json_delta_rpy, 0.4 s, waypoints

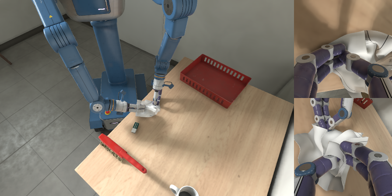R 495 177 53, -3 92 -40, 69 31 65, 0, tips 0 -6 146, 12 4 147, -12 5 147. L 447 260 17, 46 -20 -86, 79 -35 50, 0, tips 0 2 144, 12 -4 146, -12 -5 146. Camera 997 153 799, -60 6 -80, 13 99 -2

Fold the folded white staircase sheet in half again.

{"right": {"position": {"x": -0.4, "y": 2.2, "z": -5.0}, "rotation": {"roll": -0.1, "pitch": 0.5, "yaw": 0.0}, "thumb": {"thumb_x": 0.0, "thumb_y": 16.5, "thumb_z": -8.8}, "index": {"index_x": 0.0, "index_y": -13.9, "index_z": -6.3}, "middle": {"middle_x": 0.0, "middle_y": -12.4, "middle_z": -5.8}}, "left": {"position": {"x": 0.4, "y": 0.0, "z": -0.7}, "thumb": {"thumb_x": 0.0, "thumb_y": -9.0, "thumb_z": -4.6}, "index": {"index_x": 0.0, "index_y": 6.0, "index_z": -2.5}, "middle": {"middle_x": 0.0, "middle_y": 6.1, "middle_z": -2.5}}}
